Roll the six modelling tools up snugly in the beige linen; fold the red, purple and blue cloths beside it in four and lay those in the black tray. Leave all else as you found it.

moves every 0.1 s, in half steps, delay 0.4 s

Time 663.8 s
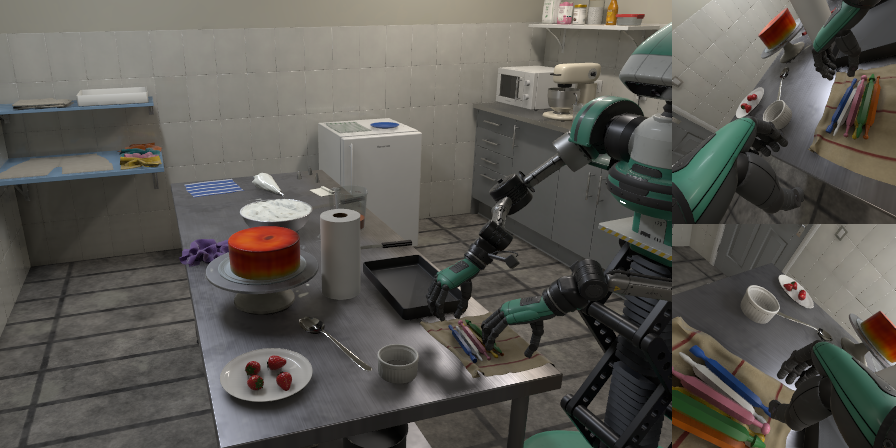C520 R567673569490599497406489467030t515524624i521569625m504570625r487570622l472572609e626625660 L587661513487599505591514461060t515490624i521416625m504415625r487415621l472413609e698620489

R538498464503500492500t500482500i500516500m500517500r500516500l501512497
R538498464503500492500t500484500i500515500m500515500r500513500l500512495
R538500464503500492500i500509500r500510500
R537502466502500494500i500505500r500506500
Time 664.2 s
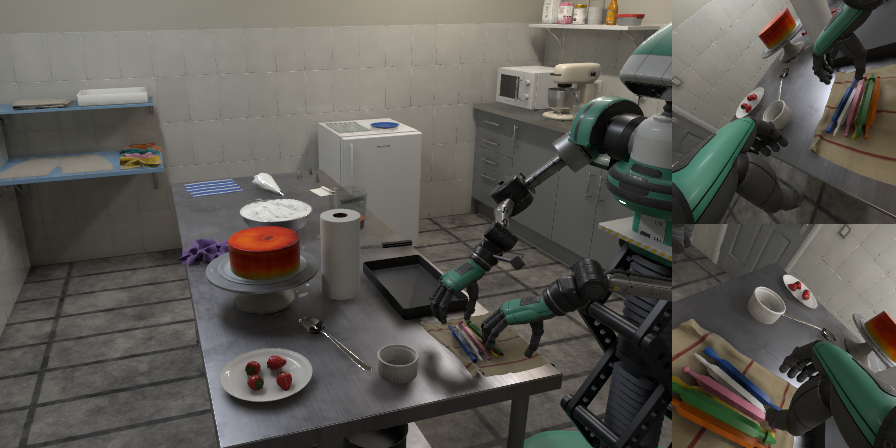C520 R572673565493600498406493467063t515508625i521586625m504586625r487586622l472589609e626626656 L587661513487599505591514461060t515490624i521416625m504415625r487415621l472413609e698620489

R529500472502500494500
R519500481
R510500491
hold
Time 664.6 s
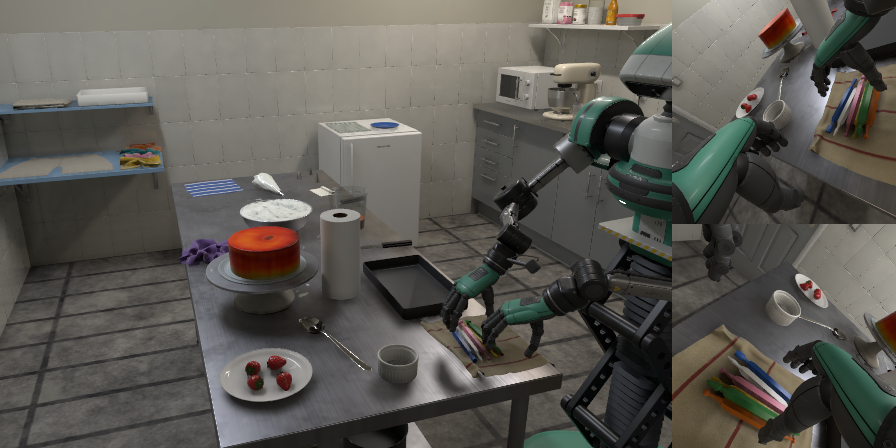C520 R580673557498600499406498467093t515492624i521601625m504601625r487601622l472600604e627627649 L587661513487599505591514461060t515490624i521416625m504415625r487415621l472413609e698620489

hold
R500498500
hold
R496504499
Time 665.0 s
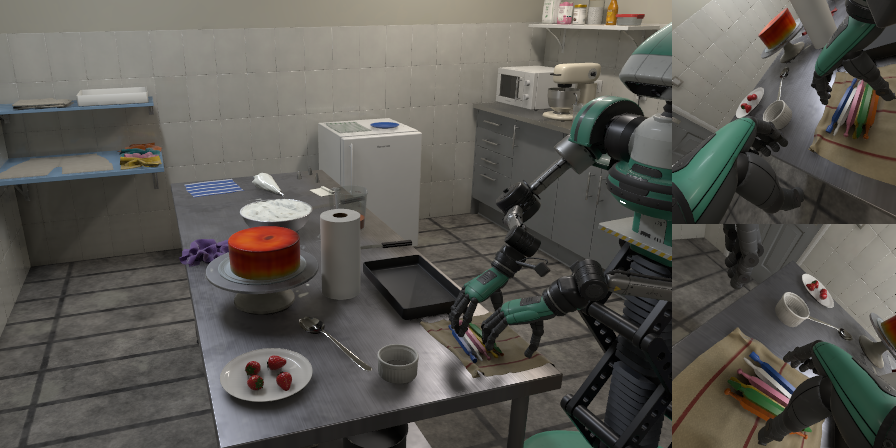C520 R583673555500600500406500467094t515492624i521602626m504601625r487602622l472601604e627628647 L587661513487599505591514461060t515490624i521416625m504415625r487415621l472413609e698620489

R494508500501502498500
R494510500501504498500
R494510498e496496494
R494510498500502500500
R494510498
R496510499500502500500
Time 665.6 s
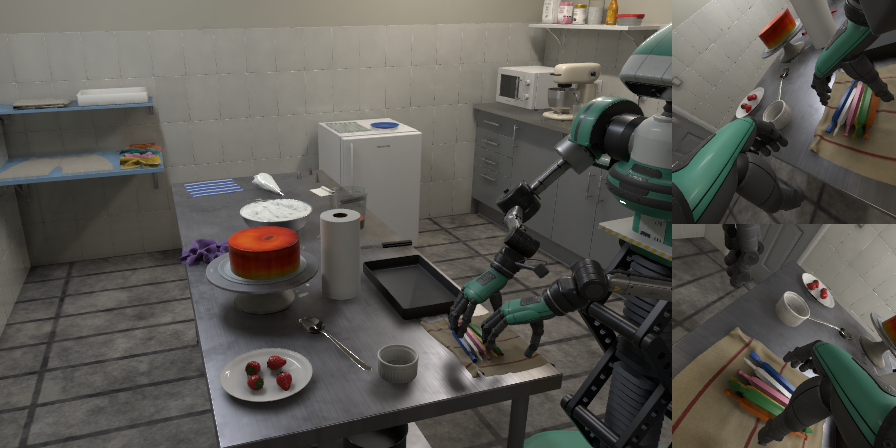C520 R582674555501600500405501468094t515492624i521602626m504601625r487602622l472601604e627628646 L587661513487599505591514461060t515490624i521416625m504415625r487415621l472413609e698620489

R499510502
R499510502
R499510502
R500512500
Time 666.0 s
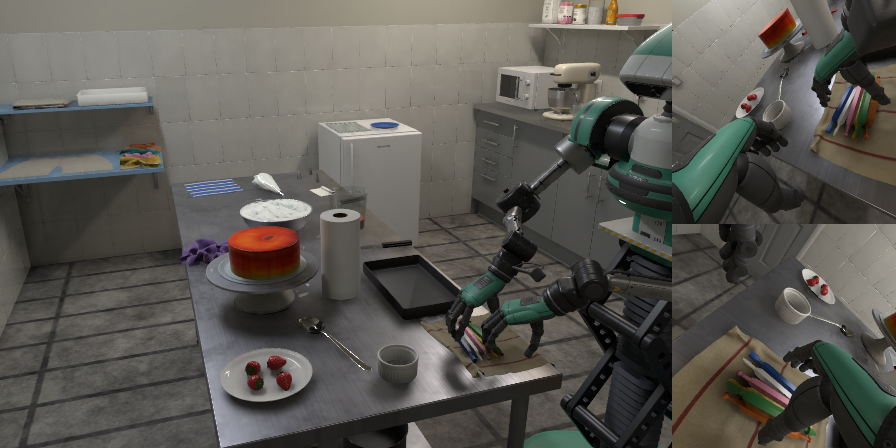C520 R581677554501600500405501469094t515492624i521602626m504601625r487602622l472601604e627628645 L587661513487599505591514461060t515490624i521416625m504415625r487415621l472413609e698620489

R502512501
R502512501
R500510500
R500510500
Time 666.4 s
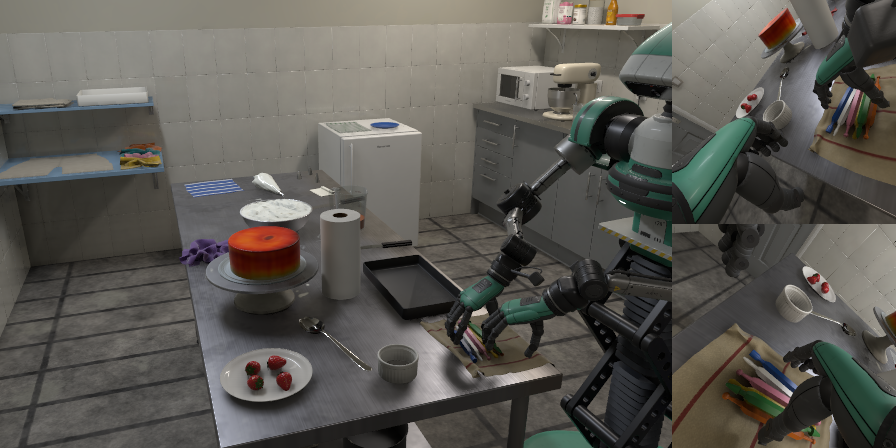C520 R581679555501600500405501470094t515492624i521602626m504601625r487602622l472601604e628628645 L587661513487599505591514461060t515490624i521416625m504415625r487415621l472413609e698620489

R500506500
hold
hold
R502500501t500502500i500498500m500497500r500498500l500498501
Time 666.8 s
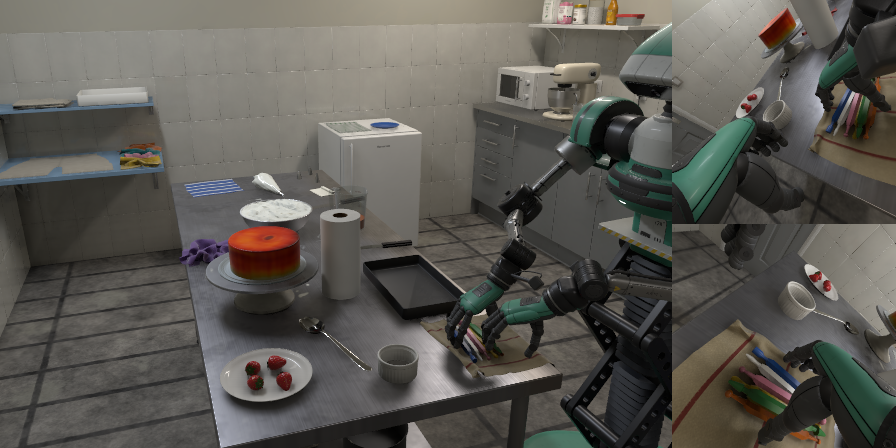C520 R581681554501600500405501470094t515492624i521602626m504601625r487602622l472601604e628629644 L587661513487599505591514461060t515490624i521416625m504415625r487415621l472413609e698620489

Rt500508500i500492500m500492500r500493500l500493503
R502500501499498502500t500511500i500489500m500488500r500489500l500491504
R502500501t500511500i500490500m500490500r500489500
Rt500504500i500497500m500495500r500496500l501495502
R504500501500498500500t500499500i500497500m500498500r500497500
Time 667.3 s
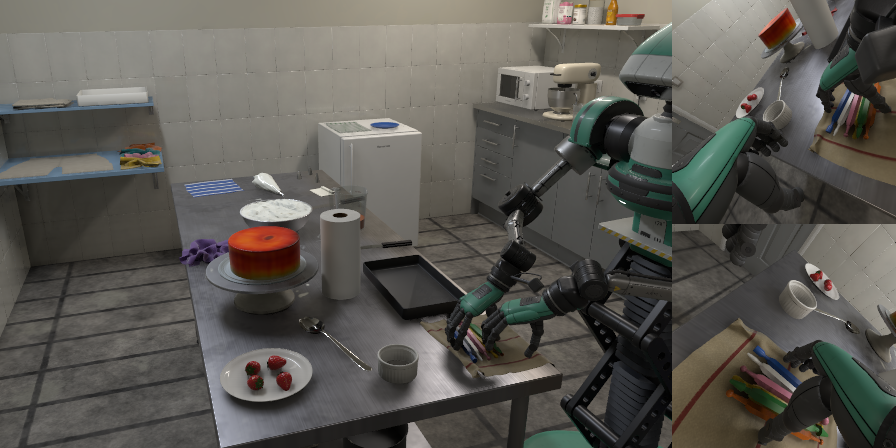C520 R581682555501600500405501470091t515494625i521600626m504599625r487601622l472600605e628629644 L587661513487599505591514461060t515490624i521416625m504415625r487415621l472413609e698620489

Rt500503500i500500499r500495500l500495501
R504500501t500505500i500499500
Rm500499500l500498500
R504498501500498500500t500504500i500498500m500498500r500498500l500499500
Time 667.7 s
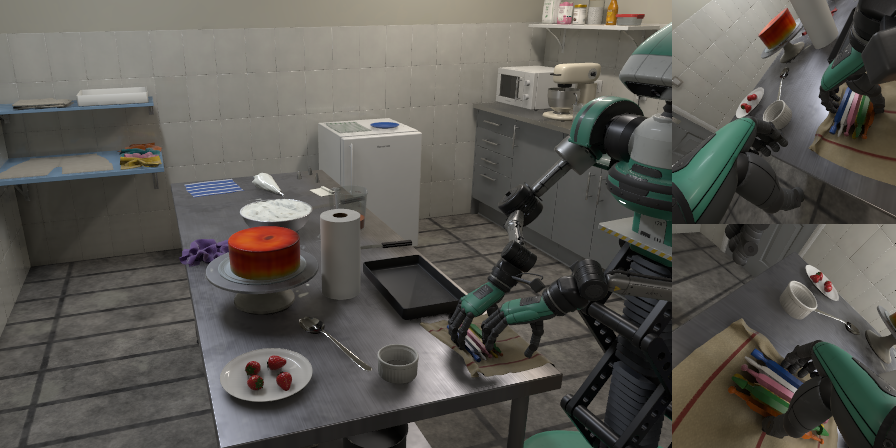C520 R581682555500600500405500469071t515503625i521590626m504588625r487590622l473590609e629629645 L587661513487599505591514461060t515490624i521416625m504415625r487415621l472413609e698620489

R504498501t500503500i500498500r500498500l500499500
R504500501t500503500i500498500m500498500r500497500l500498500
Rt500498500m500501500r500504500l500504499
Rm500501500
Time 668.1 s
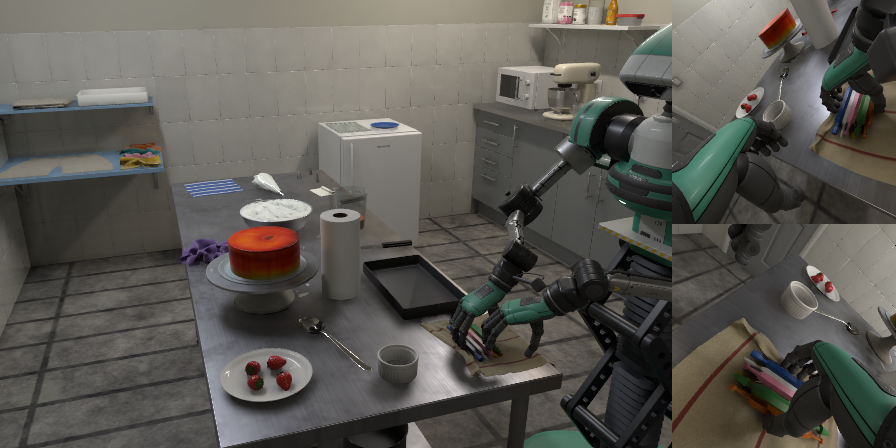C520 R582682555500600500405500468067t515507625i521589626m504588625r487585622l472586609e629629646 L587661513487599505591514461060t515490624i521416625m504415625r487415621l472413609e698620489

hold
hold
hold
hold
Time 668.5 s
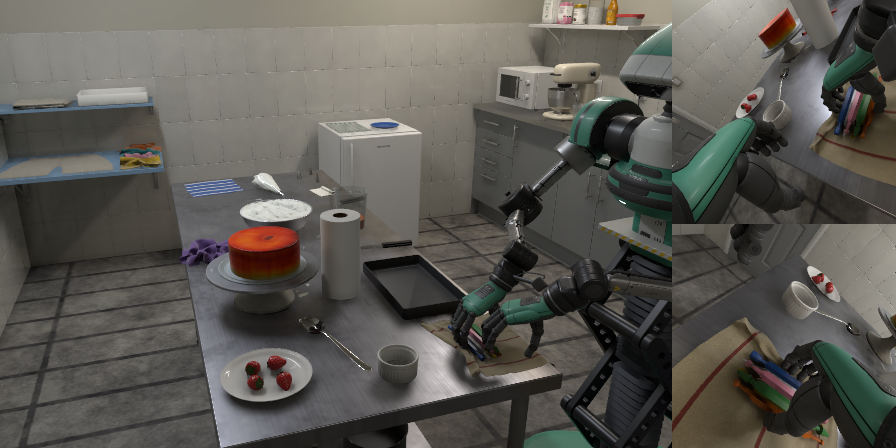C520 R582682555500600500405500467064t515508625i521587626m504587625r487586622l472587609e629629646 L587661513487599505591514461060t515490624i521416625m504415625r487415621l472413609e698620489

hold
hold
Rt500503500i500497500m500496500r500497500l500496501
R499500502i500499500m500499500r500494500l500495501
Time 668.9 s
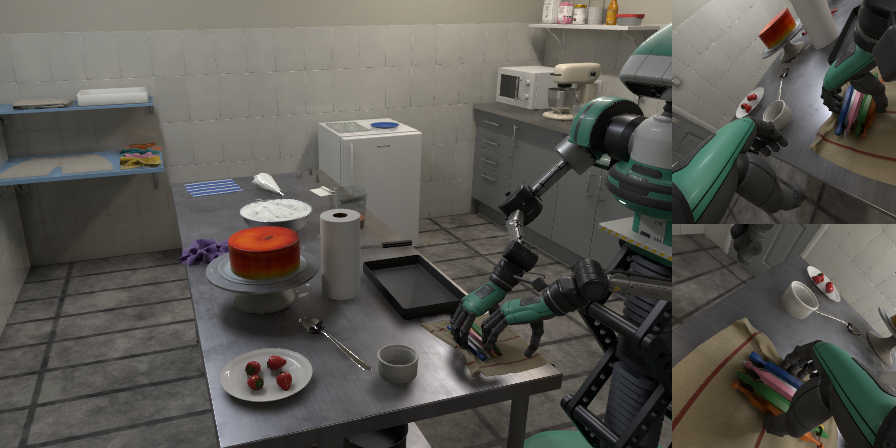C520 R582682555500600500405500468066t515506625i521587626m504587625r487588622l472589609e629629646 L587661513487599505591514461060t515490624i521416625m504415625r487415621l472413609e698620489

R499500502500498500500t500504500i500498500m500499500l500495500
R499500502t500504500i500498500m500499500r500496500l500497500
hold
Rt500504500r500498500l500499500
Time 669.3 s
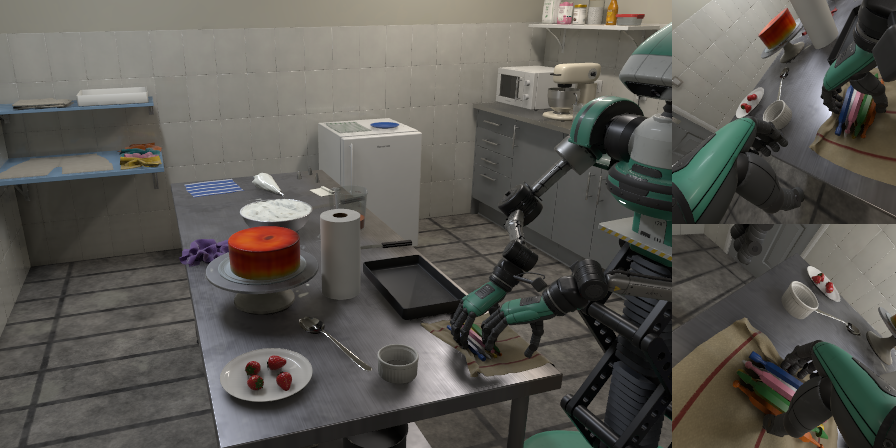C520 R582682555500600500405500467064t515507625i521586626m504586625r487587622l472587609e629629646 L587661513487599505591514461060t515490624i521416625m504415625r487415621l472413609e698620489

R499500502i500497500m500498500r500498500l500498500
Rr500498500
Rt500503500i500497500m500498500r500497500l500498500
Rt499499500i500499500m500499500r500503500l500503500
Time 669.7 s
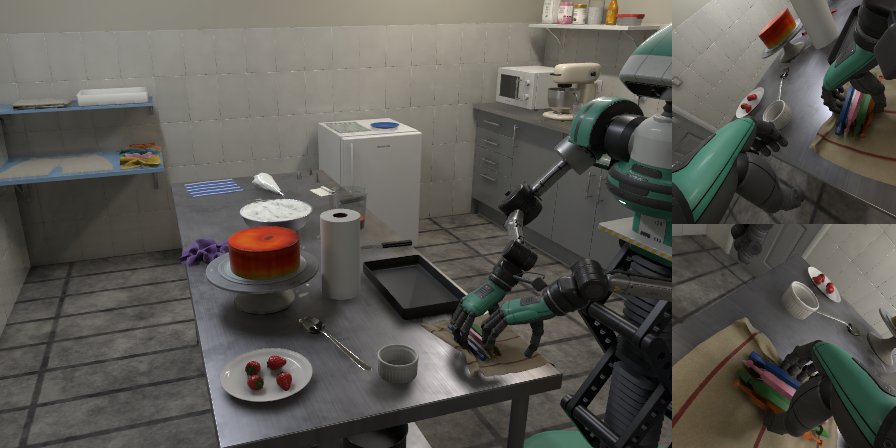C520 R582682555500600500406500467061t515510625i521586626m504585625r487582622l472583609e629629646 L587661513487599505591514461060t515490624i521416625m504415625r487415621l472413609e698620489

Rt499498500
hold
Rt500499500l500502500
hold
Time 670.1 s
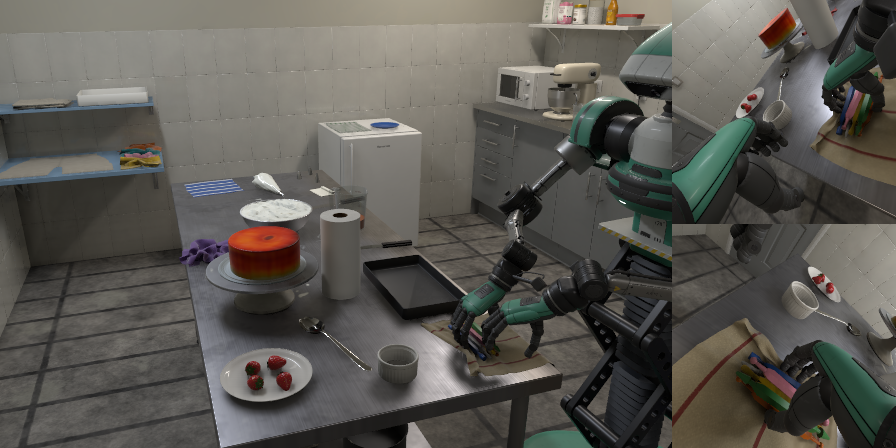C520 R582682555500600500406500467056t515512625i521583626m504583625r487580622l472581609e629629647 L587661513487599505591514461060t515490624i521416625m504415625r487415621l472413609e698620489

hold
hold
hold
hold
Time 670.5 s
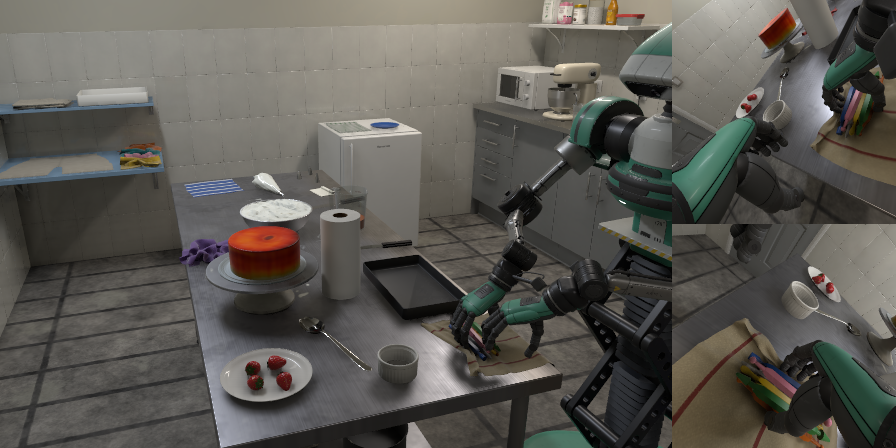C520 R582682555500600500406500467058t515510625i521583626m504583625r487583622l472586609e629629647 L587661513487599505591514461060t515490624i521416625m504415625r487415621l472413609e698620489

R498500499t500497500i500503500m500503500r500503500l500503500
Rt500491500i500508500m500509500r500509500l501504499
R496500499t500483499i500514500m500514500r500514500l501508497
Rt500482499i500515500m500516500r500513499l500512495
